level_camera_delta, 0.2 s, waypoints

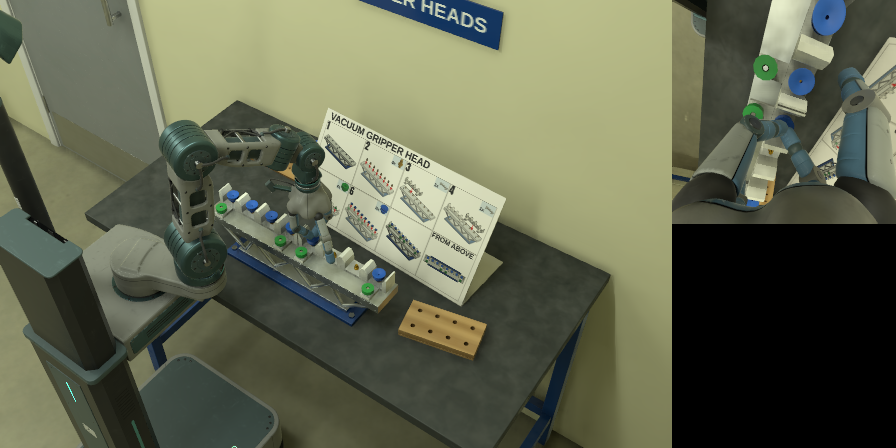R -101 1418 1364, 1 100 0, 89 -1 46, 0, tips 0 -6 156, 97 0 156, 0 6 157, -98 0 156. Base. Camera 1579, -2 71 70, 100 3 0

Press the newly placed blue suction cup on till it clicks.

R500493499499500501500t500522485i500500500m500467474r500500500 B500500500
